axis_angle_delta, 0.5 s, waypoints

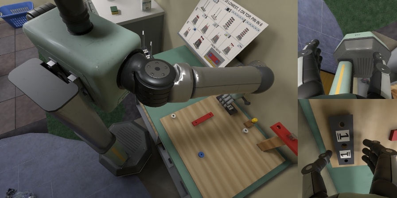R 554 -552 883, -1 1 -100, -86 51 1, 75, tips 0 -48 145, 23 45 147, 0 45 147, -23 45 147. L -23 362 471, -17 -12 -98, 96 -25 -13, 126, tips 0 76 145, 23 -74 147, 0 -74 147, -23 -74 147. Base. Camera -147 -371 1701, 43 28 -86, 57 -82 2

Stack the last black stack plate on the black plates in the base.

right position: -0.1 -0.2 -3.5; rotation: 0.18 0.98 0.06 0.6; gripper: 7.6; index: 0.0 0.0 0.0; middle: 0.0 0.0 0.0; ring: 0.0 0.0 0.0
left position: 0.0 0.0 0.0
base: 0.0 0.0 0.0
